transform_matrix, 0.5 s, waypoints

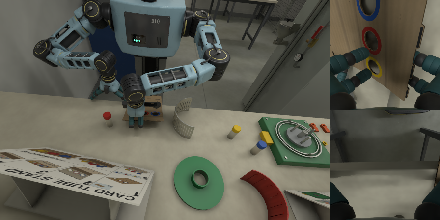R 303 -159 1, 1 -5 -100, 4 100 -5, 112, tips 18 -95 113, 19 94 113, -19 95 112, -19 -94 113. L 425 -9 40, -25 -2 -97, 97 6 -25, 40, tips 18 28 112, 19 -28 113, -19 -28 112, -19 28 112. Base. Camera 842 79 574, -66 4 -75, -3 100 8
right matrix: -0.999 0.042 0.006 0.303 0.042 0.998 -0.047 -0.159 -0.008 -0.047 -0.999 0.001; gripper: 0.112; thumb: 0.018 -0.095 0.113; index: 0.019 0.094 0.113; middle: -0.019 0.095 0.112; ring: -0.019 -0.094 0.113
left matrix: -0.061 0.965 -0.254 0.425 0.998 0.059 -0.016 -0.009 -0.001 -0.255 -0.967 0.040; gripper: 0.040; thumb: 0.018 0.028 0.112; index: 0.019 -0.028 0.113; middle: -0.019 -0.028 0.112; ring: -0.019 0.028 0.112
base: 0.000 0.000 0.000

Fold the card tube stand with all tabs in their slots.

right matrix: -0.999 0.043 0.000 0.303 0.043 0.997 -0.068 -0.160 -0.003 -0.068 -0.998 -0.001; thumb: 0.018 -0.094 0.113; index: 0.019 0.095 0.112; ring: -0.019 -0.093 0.113
left matrix: -0.062 0.991 -0.120 0.417 0.998 0.062 -0.006 -0.010 0.001 -0.120 -0.993 0.052
